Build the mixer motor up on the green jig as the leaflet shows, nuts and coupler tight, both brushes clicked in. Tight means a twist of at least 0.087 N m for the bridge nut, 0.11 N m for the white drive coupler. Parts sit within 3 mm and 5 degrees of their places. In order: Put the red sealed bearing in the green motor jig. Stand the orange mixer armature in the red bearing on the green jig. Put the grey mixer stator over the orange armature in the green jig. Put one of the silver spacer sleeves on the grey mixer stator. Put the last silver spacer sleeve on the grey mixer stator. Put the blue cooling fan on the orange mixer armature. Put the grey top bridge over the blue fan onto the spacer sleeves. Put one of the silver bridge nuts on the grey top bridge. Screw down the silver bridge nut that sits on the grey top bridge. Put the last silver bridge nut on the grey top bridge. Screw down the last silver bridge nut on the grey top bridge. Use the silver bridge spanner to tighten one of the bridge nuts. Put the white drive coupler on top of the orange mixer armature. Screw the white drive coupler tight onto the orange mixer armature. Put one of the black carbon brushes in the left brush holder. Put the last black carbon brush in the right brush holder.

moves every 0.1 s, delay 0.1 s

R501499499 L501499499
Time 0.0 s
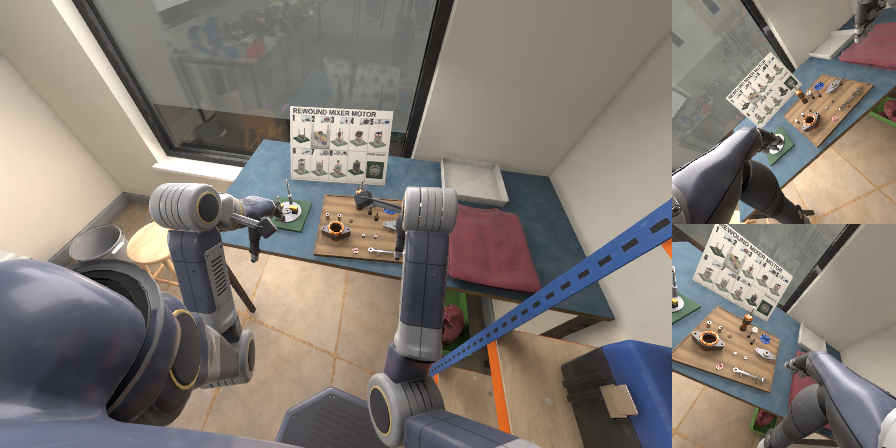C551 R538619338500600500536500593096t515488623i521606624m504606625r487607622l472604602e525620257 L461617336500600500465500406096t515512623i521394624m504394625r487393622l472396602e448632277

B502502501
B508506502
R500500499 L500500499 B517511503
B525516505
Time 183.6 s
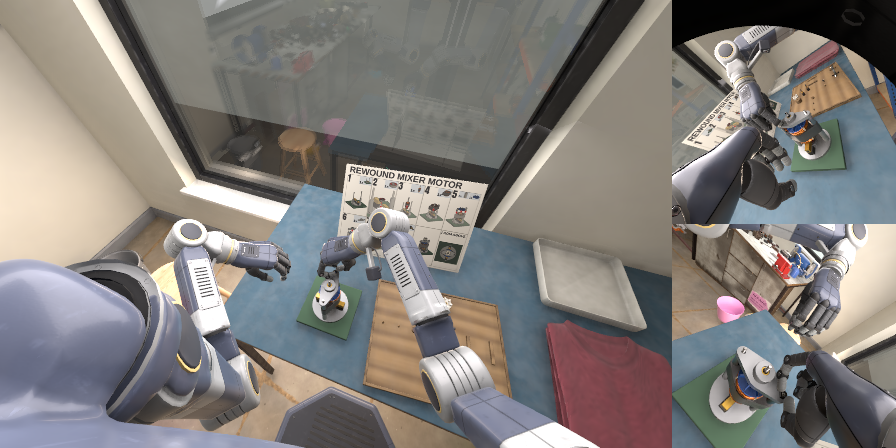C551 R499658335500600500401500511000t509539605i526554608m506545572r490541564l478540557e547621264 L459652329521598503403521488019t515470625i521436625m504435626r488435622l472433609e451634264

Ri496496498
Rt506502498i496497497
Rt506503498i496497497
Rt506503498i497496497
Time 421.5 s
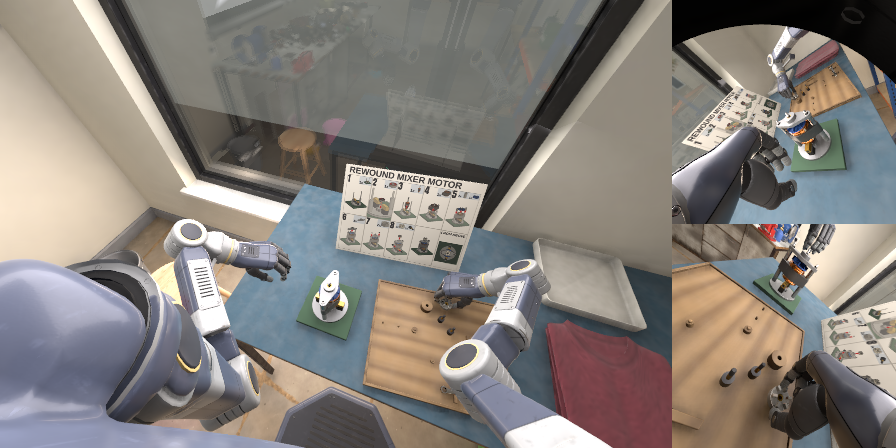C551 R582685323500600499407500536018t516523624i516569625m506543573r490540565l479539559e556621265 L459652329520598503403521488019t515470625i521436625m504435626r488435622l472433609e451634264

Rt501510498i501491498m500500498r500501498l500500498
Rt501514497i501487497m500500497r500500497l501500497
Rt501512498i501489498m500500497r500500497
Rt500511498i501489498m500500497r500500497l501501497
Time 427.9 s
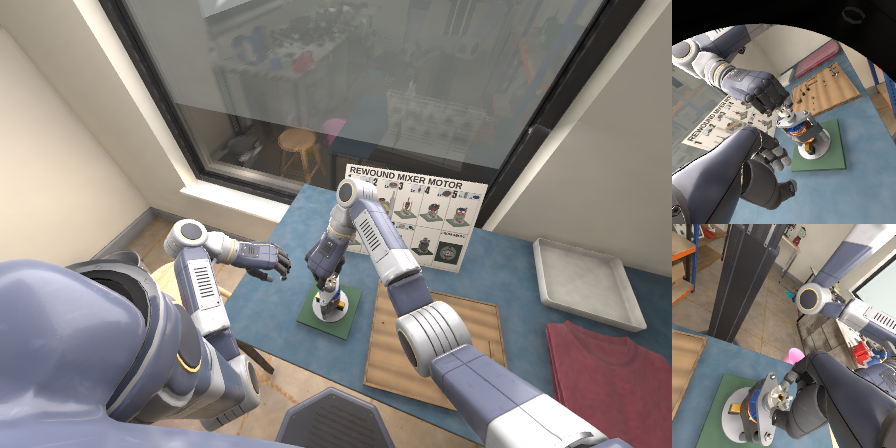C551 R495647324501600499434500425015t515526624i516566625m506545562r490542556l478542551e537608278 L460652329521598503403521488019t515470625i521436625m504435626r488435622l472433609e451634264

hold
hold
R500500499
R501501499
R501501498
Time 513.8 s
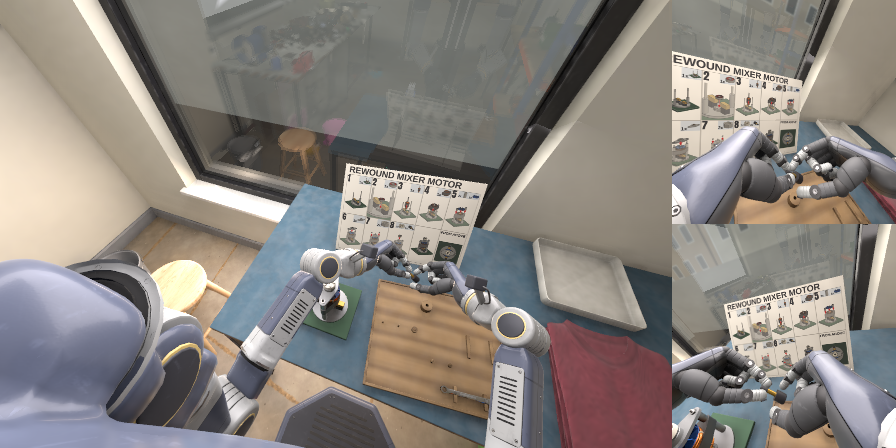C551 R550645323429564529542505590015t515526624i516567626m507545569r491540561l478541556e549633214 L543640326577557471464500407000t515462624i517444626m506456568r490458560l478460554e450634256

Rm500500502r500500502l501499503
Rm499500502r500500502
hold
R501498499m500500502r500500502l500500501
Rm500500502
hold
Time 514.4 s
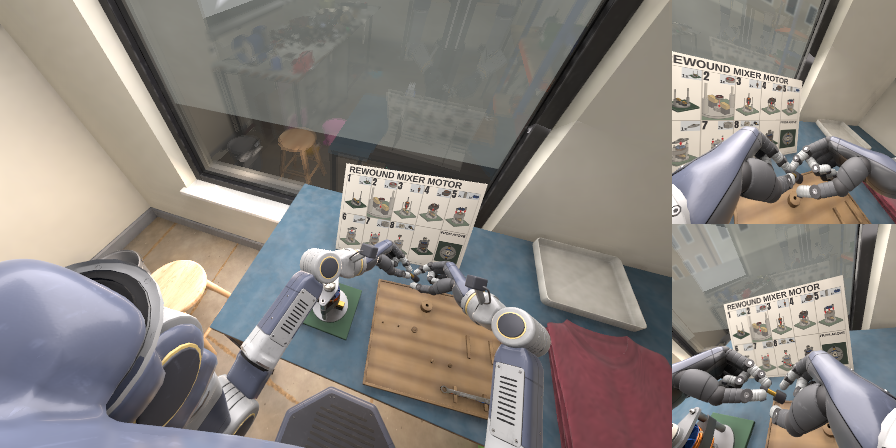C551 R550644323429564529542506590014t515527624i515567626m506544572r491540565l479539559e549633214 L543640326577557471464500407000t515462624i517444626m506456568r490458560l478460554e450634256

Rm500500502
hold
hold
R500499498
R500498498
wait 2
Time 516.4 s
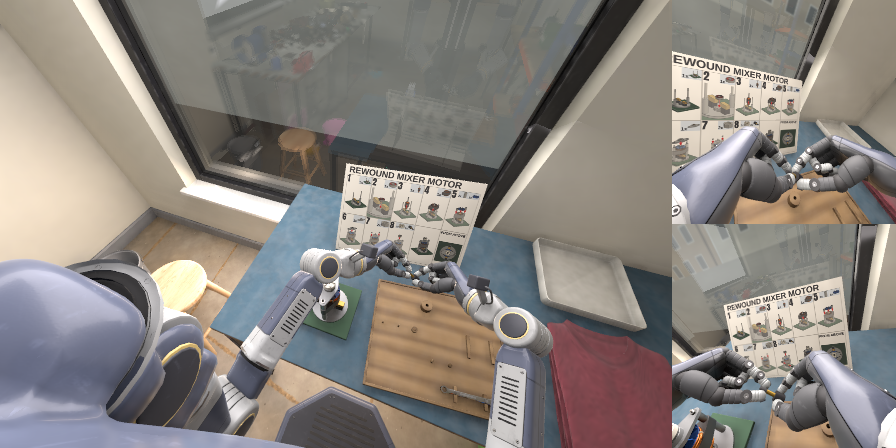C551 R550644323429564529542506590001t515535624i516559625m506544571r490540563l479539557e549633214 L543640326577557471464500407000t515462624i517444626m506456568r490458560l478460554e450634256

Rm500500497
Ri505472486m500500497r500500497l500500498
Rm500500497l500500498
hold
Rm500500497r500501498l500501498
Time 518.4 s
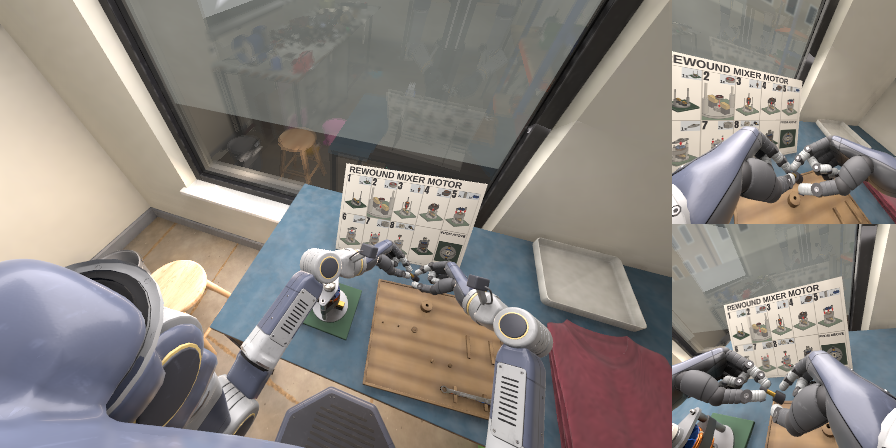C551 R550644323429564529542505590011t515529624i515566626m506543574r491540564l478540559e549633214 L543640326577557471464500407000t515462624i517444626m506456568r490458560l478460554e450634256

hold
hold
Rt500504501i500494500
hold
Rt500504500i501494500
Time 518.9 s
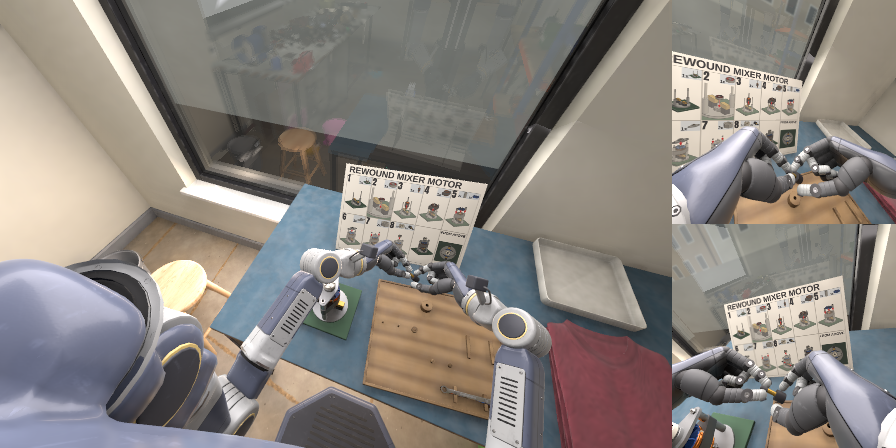C551 R550644323429564529542506590009t515530624i515563626m506544574r490540566l479539559e549633214 L543640326577557471464500407000t515462624i517444626m506456568r490458560l478460554e450634256

Rt500506500i501494500
Rt500506500i500498500
Rt501511497i502489496m500500499r500501499l500500499
Rt502521491i504478490m501500497r500500497l500500498
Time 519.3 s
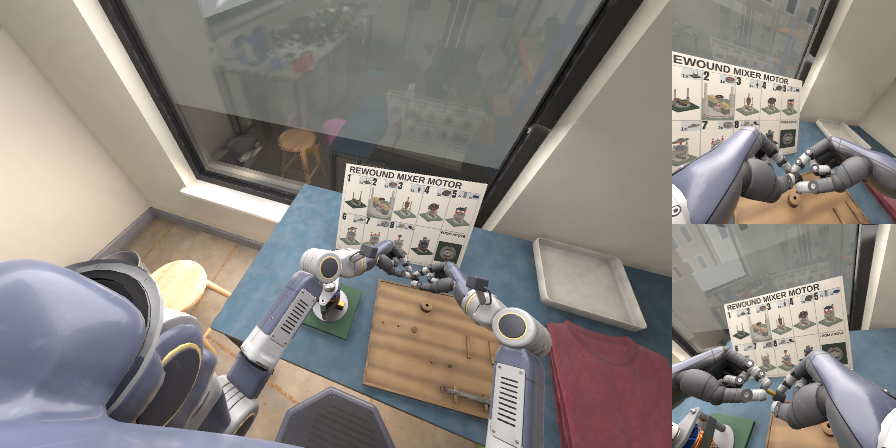C551 R550644323429564529542506590004t515533625i516561627m506544574r490540566l479539559e549633214 L543640326577557471464500407000t515462624i517444626m506456568r490458560l478460554e450634256

Rt504529486i506470485l501500497
Rt503528487m500500497r500500497
Rt503528488i504470486m500500497r500500497l501501497
Rm500500497r500500497
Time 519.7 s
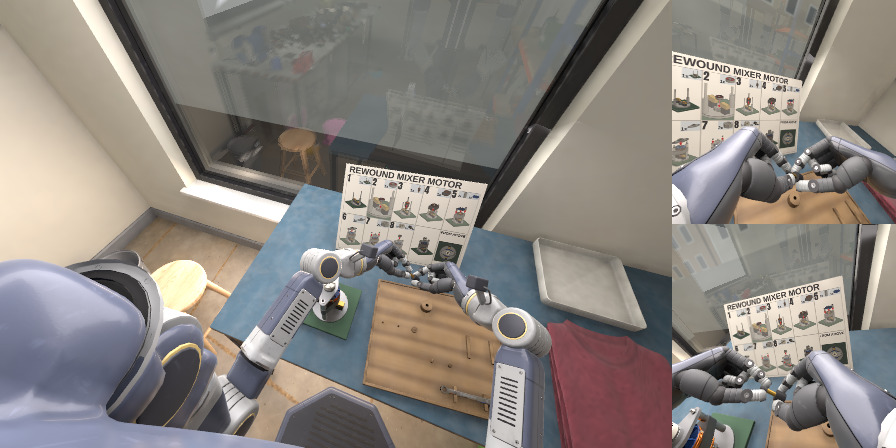C551 R550644323429564529542506590002t515535624i516559625m506544571r490540563l479539557e549633214 L543640326577557471464500407000t515462624i517444626m506456568r490458560l478460554e450634256

Ri506471486m500500497r500500497l500500498
Rt504529487m500500497r500501497l500500498
hold
Rm500500497r500501497l500501498
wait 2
Rm500500497r500501499l500501499 Lt500498499i500502499
Lt500499500i500501500
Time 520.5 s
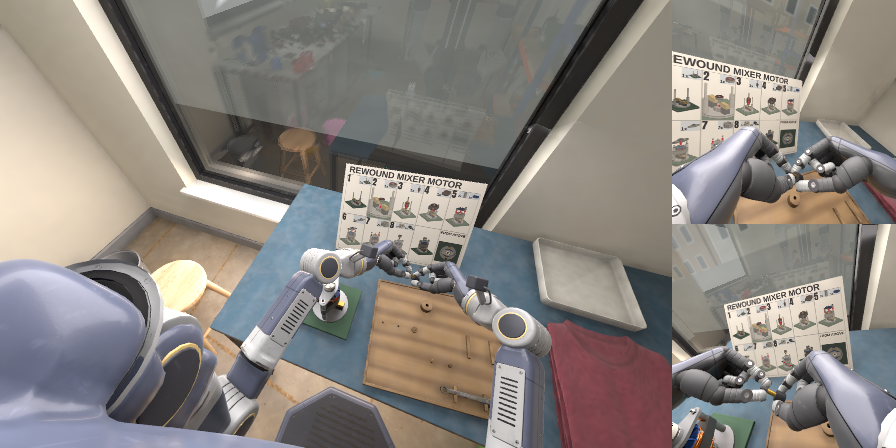C551 R550644323429564529542506590002t515535624i516558626m507544565r490541557l478541552e549633214 L543640326577557471464500407000t515462624i517444626m506456568r490458560l478460554e450634256

Lt500502500i500498500
Rm500501499r500501499 Lt500503500i500497500
Lt500504500i500496500
Lt500507500i499492500m500500502r500500501l500500501
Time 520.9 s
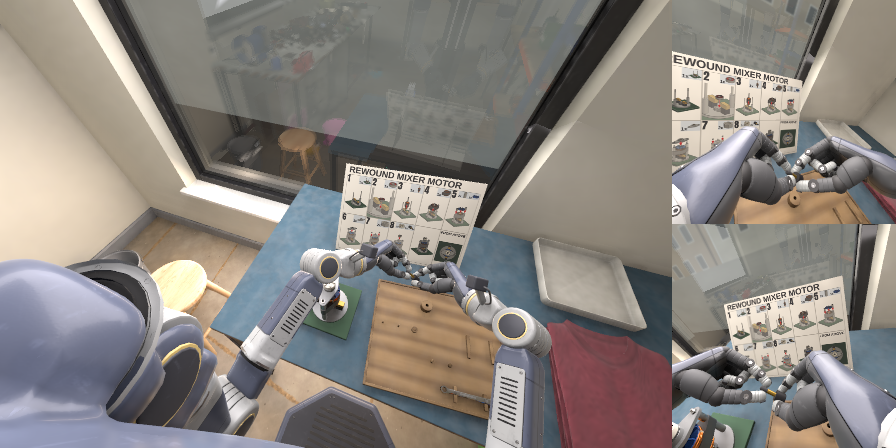C551 R550644323429564529542506590002t515535624i516558626m507545562r490542556l478542551e549633214 L543640326577557471464500407001t515465624i517442626m506456568r490458560l478460554e450634256

Lt500508500i499492500m500501503r500501503l500500502
Lt500506500m500501504r500502503l500500503
Lm500501504r500502503
Li499499500m500500502r500500502
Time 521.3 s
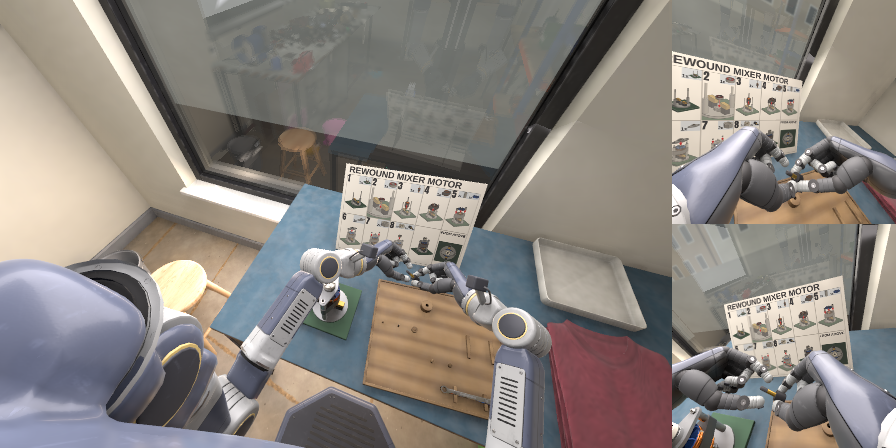C551 R550644323429564529542506590002t515535624i516558626m507545562r490542556l478542551e549633214 L543640326577557471464500407012t515472624i516434626m507457572r490460563l478460557e450634256

Lm500500502r500500502l501501503
Lr500499502
L496497500l500500501
L489492503l500500501
L483489505500501501500
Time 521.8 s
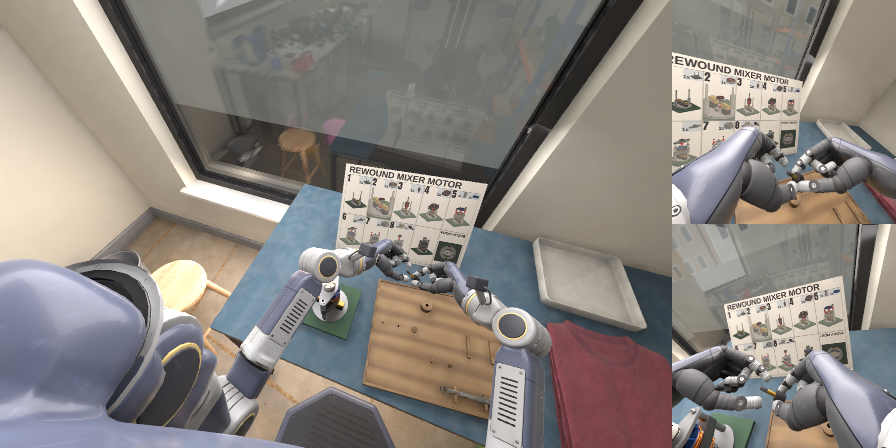C551 R550644323429564529542506590002t515535624i516558626m507545562r490542556l478542551e549633214 L542639327577557471464500407012t515473625i515434626m507457574r490460566l479461559e450634256

L480488506501503502500
L475490506502505504500
R499500499 L467493507503507506500
R497502498499500499500 L460494508503510507500
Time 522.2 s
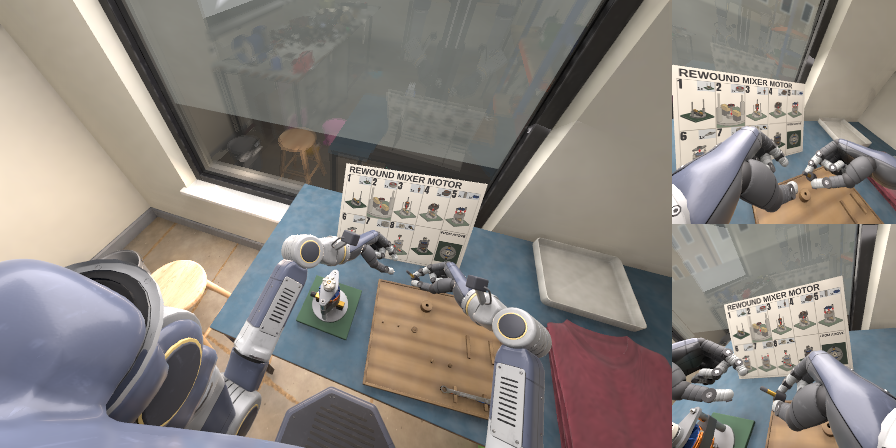C551 R550644323429564529542505590002t515535624i516558626m507545562r490542556l478542551e549633214 L531635330572561468459500409013t515473625i515434626m507457574r490459566l479461560e451634257

R493507497497499497500 L455495508504511508500
R489512496494498494500 L452496507505511509500
R485516494492497492500 L452497506505512509500
R482519493490497491500 L452497506505512508500
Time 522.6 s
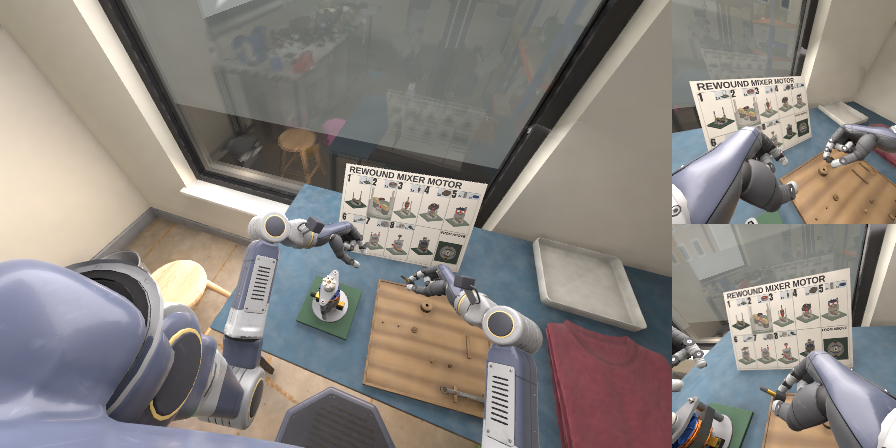C551 R547649322433570523541509591002t515535624i516558626m507545562r490542556l478542551e550633213 L511634333558572462445501416013t515473625i515434626m507457574r490459566l479461560e453634263

R479523493488497490500t505529488r499501500 L452497506505512508500
R477525494488496489500 L451498505506512508500
R476525494488496489500 L451499505506511508500
R475525494488496489500 L452499505506511508500
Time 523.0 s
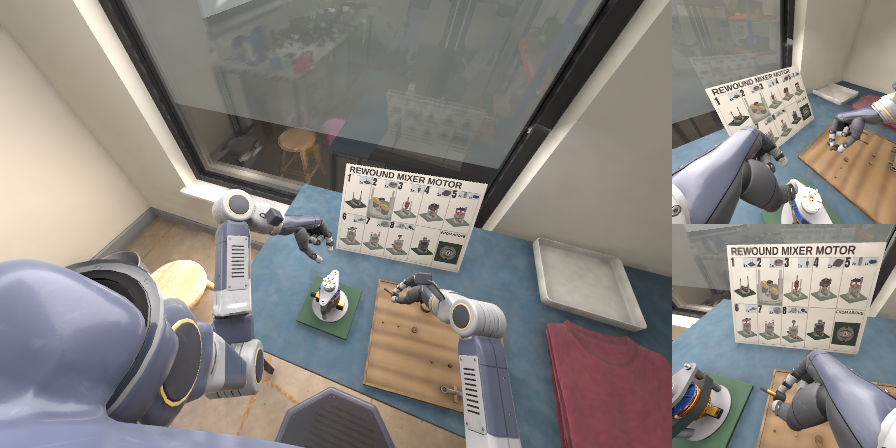C551 R538660318444582506538519590003t515534624i516558626m507545562r490543556l478542551e551634215 L489633336543581460432501427013t515473625i515434626m507457574r490459566l479461560e452633273

R476525494488496488500 L453499506507512507500e486494522
R477523495488496489500 L455498506507511506500e476493518
R477520496489497490500 L459498505507510506500e465492511
R479517496491497491500 L463499503506509505500e463491505
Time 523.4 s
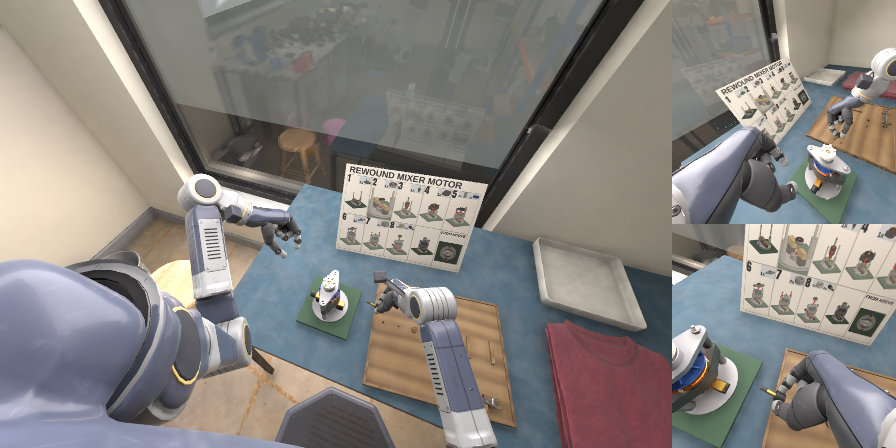C551 R528671316458590487537530588003t515534624i516558626m507545562r490543556l478542551e551634221 L468633340528589464420501440013t515473625i515434626m507457574r490459566l479461560e445630281

R481515497492497492500 L468500502505507504500e469492503
R482511500493498494500 L475500501504506504500e476493502
R484505503496499496500 L481499500504505503500e482494501
R487501503498499498500 L486498500503504502500e486495500
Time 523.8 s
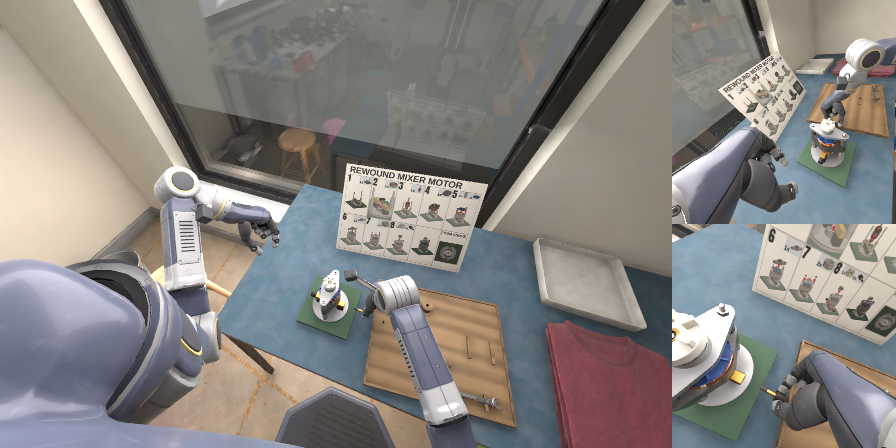C551 R520677315469592474537537585003t515534624i516558626m507545562r490543556l478542551e548634230 L455634341519593468414500449013t515473625i515434626m507457574r490459566l479461560e432627283

R490500502 L490499499e490496500
R493499502 L494499499501501501500e494498500
hold
L500499498
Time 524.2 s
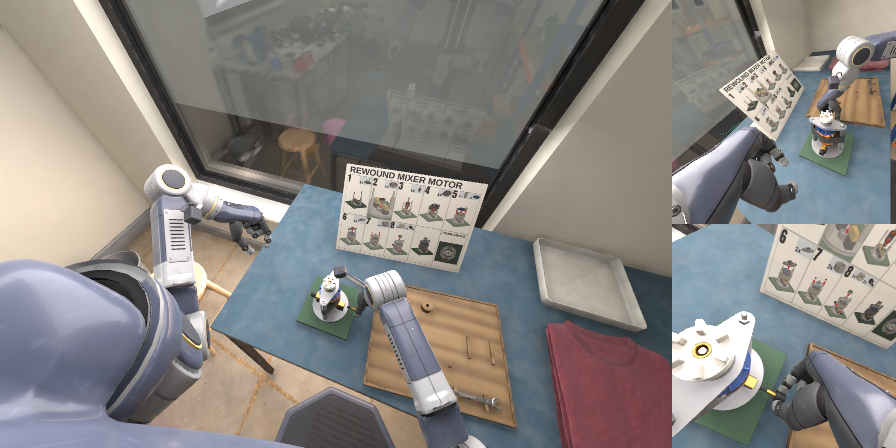C551 R516678317470592473537537585003t515534624i516558626m507545562r490543556l478542551e547633233 L450633341516594470413500451013t515473625i515434626m507457574r490459566l479461560e427625283

hold
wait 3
L502499499
hold
hold
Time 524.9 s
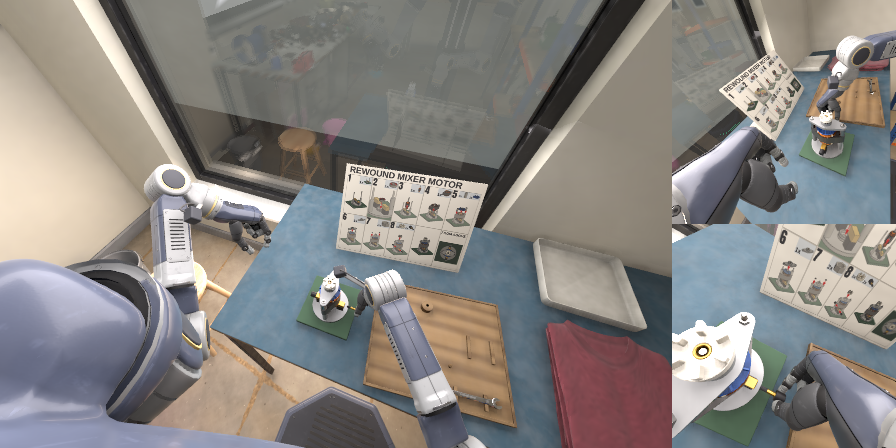C551 R516678317470592473537537585003t515534624i516558626m507545562r490543556l478542551e546633234 L450633341516594470413499451013t515473625i515434626m507457574r490459566l479461560e427625283

hold
R499500499
R497500500500500501500
R496500501
R497500501501500501500
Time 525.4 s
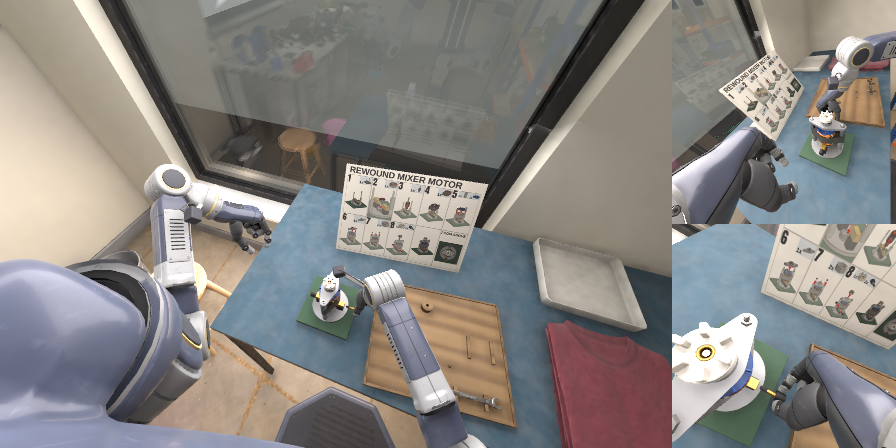C551 R515678317469591473537537585003t515534624i516558626m507545562r490543556l478542551e546633234 L450633341516594470413499451013t515473625i515434626m507457574r490459566l479461560e427625283

R498499500
R498499499
R497499500
R496500501
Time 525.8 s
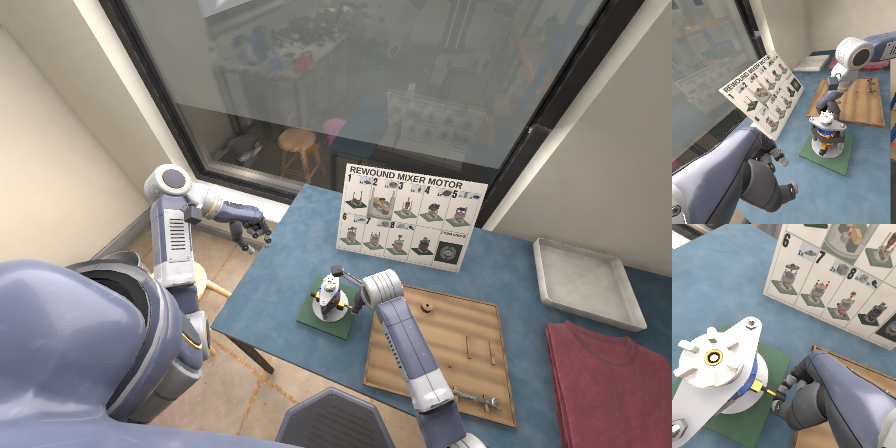C551 R513678318469591474537537585003t515534624i516558626m507545562r490543556l478542551e546633234 L450633341516594470413499451013t515473625i515434626m507457574r490459566l479461560e427625283

R496500500
hold
R500499499
hold
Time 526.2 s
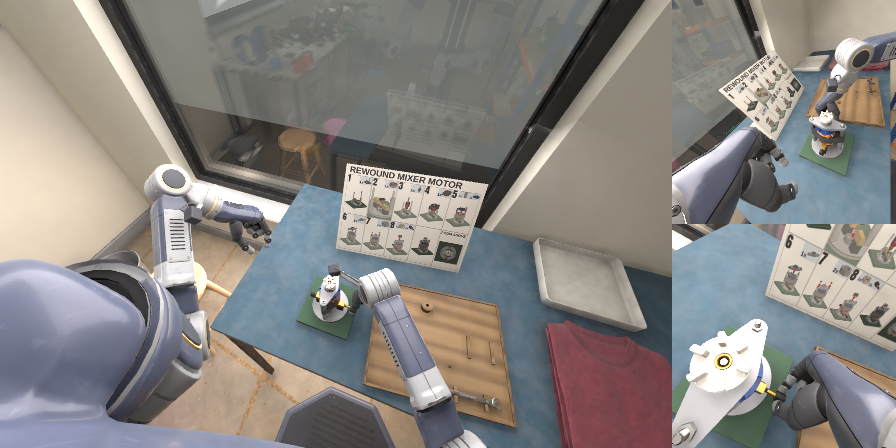C551 R512678318469591474537537585003t515534624i516558625m507545562r490543556l478542551e546633235 L450633341516594470413499451013t515473625i515434626m507457574r490459566l479461560e427625283

hold
R499500500
R498500500
R497499501
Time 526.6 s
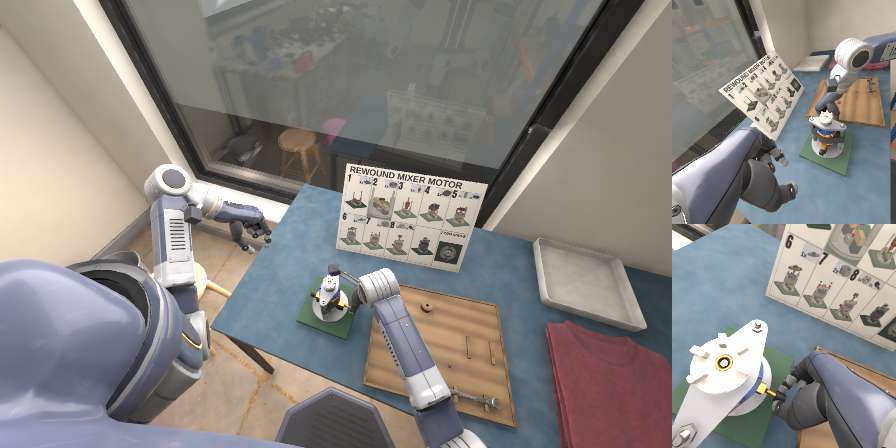C551 R512678318469591474537537585003t515534624i516558625m507545562r490543556l478542551e545633235 L450633341516594470413499451013t515473625i515434626m507457574r490459566l479461560e427625283

R496499501
R495500501
R494500501t507529487
R494499501
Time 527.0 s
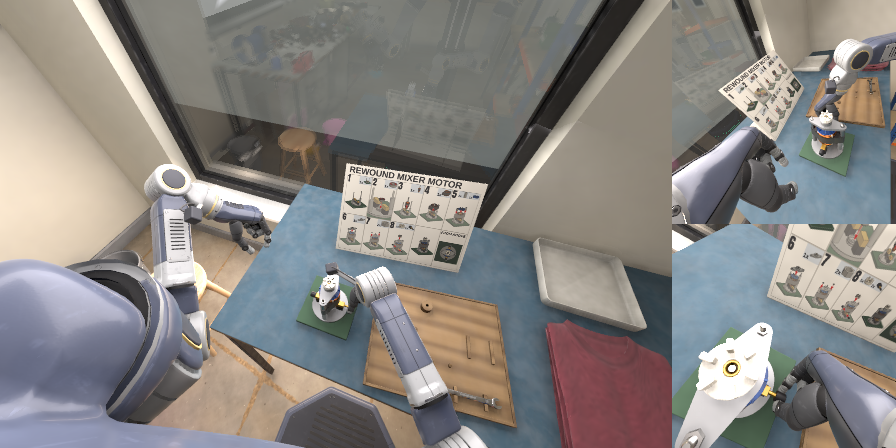C551 R510678319469591474537537585003t514534624i516558625m507545562r490543556l478542551e545632236 L450633341516594470413499451013t515473625i515434626m507457574r490459566l479461560e427625283

R494499501
R494499501
R493499501
R491499502
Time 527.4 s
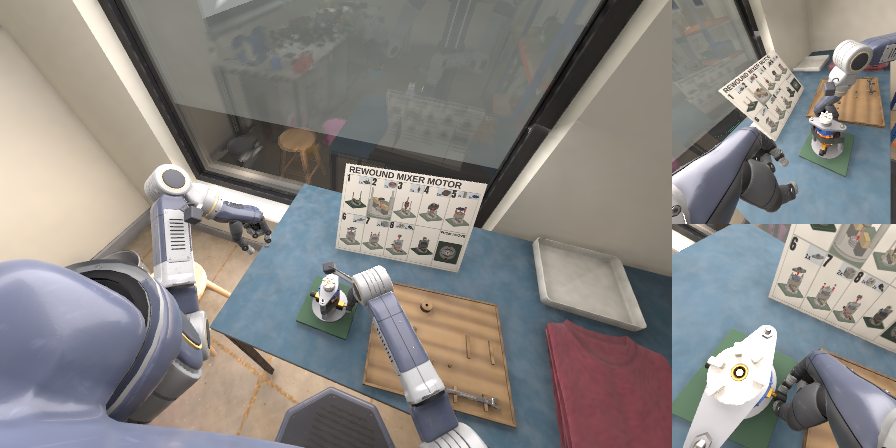C551 R509678320469591474537537585002t514535624i516558625m507545562r490543556l478542551e544632238 L450633342516594470413499451013t515473625i515434626m507457574r490459566l479461560e427625283

R490498502
R491498502
R494499501
hold
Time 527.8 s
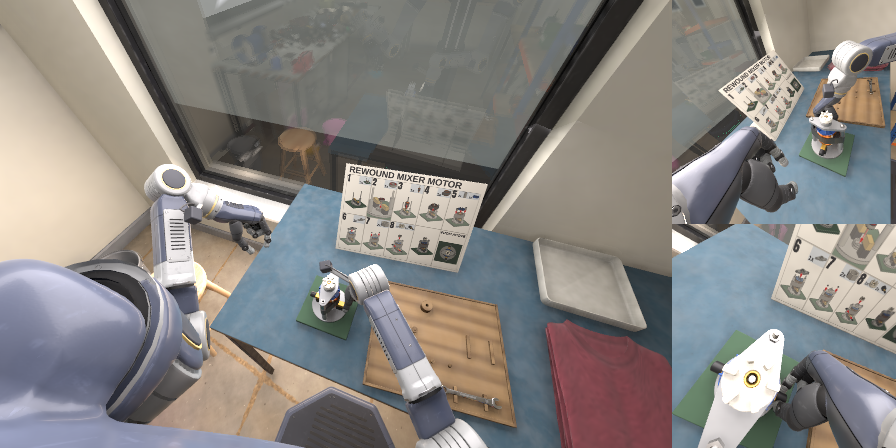C551 R507678320469591473537537585002t513535624i516558625m507545562r490543556l478542551e543632239 L450633341516594470413499451013t515473625i515434626m507457574r490459566l479461560e427625283

hold
R497499499
R498499499
R500499499
R501499498
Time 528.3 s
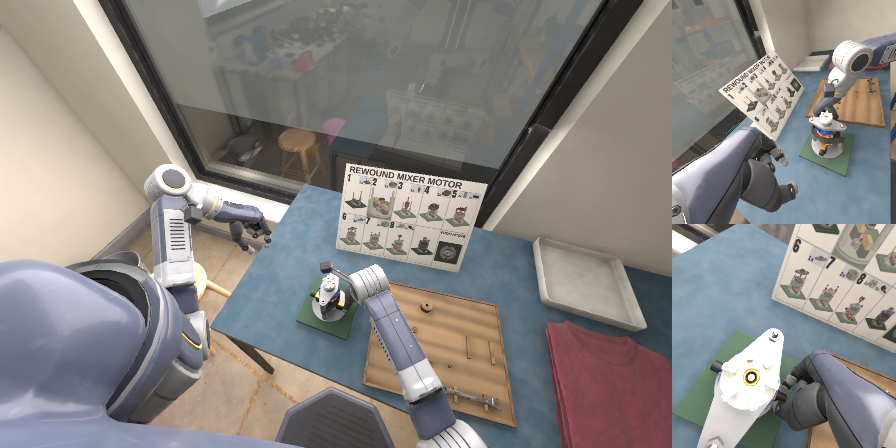C551 R507678320469591474537537585002t514535624i516558626m507545562r490543556l478542551e543632238 L450633341516594470413499451013t515473625i515434626m507457574r490459566l479461560e427625283

R501499498
R502499498
R503499498
R504499498
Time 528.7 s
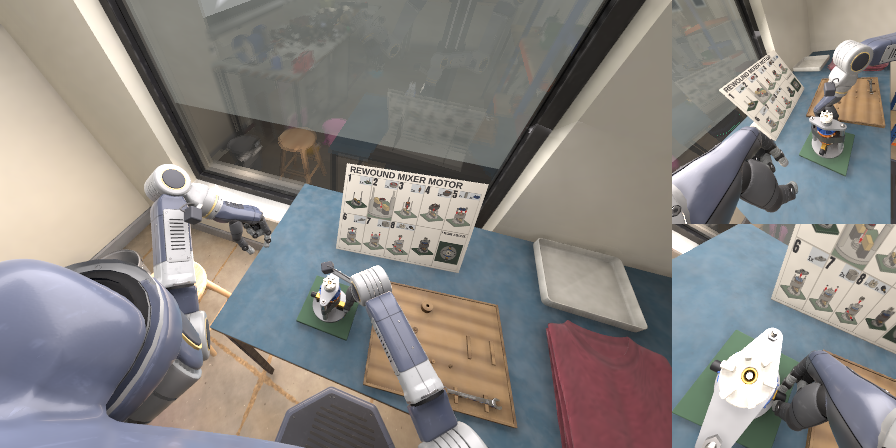C551 R508678320469591474537537585002t515535624i516558626m507545562r490543556l478542551e544632237 L450633341516594470413499451013t515473625i515434626m507457574r490459566l479461560e427625283

hold
hold
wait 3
R501499499500500500500
hold
